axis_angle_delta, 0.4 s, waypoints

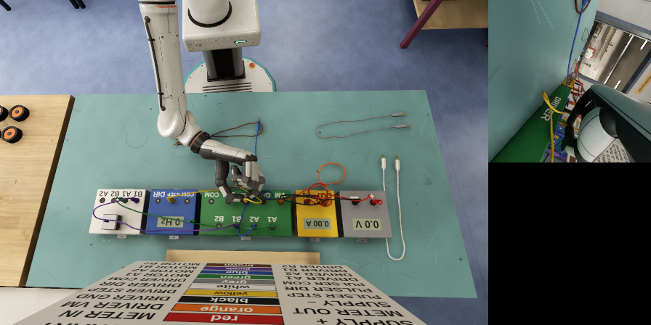R 813 83 80, 95 16 -27, -17 99 1, 0, tips 24 54 155, 26 78 157, 9 64 89, -15 61 79, -31 59 72. Base. Camera 933 100 774, -32 -2 -95, 8 100 -5

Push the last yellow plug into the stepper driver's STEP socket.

position: 0.0 0.0 -0.1; rotation: 0.03 0.96 -0.29 0.1; thumb: 0.2 1.2 -0.5; index: 0.2 -1.1 -0.5; middle: 0.0 0.0 0.0; ring: 0.0 0.0 -0.1; little: 0.1 0.0 0.0
base: 0.0 0.0 0.0
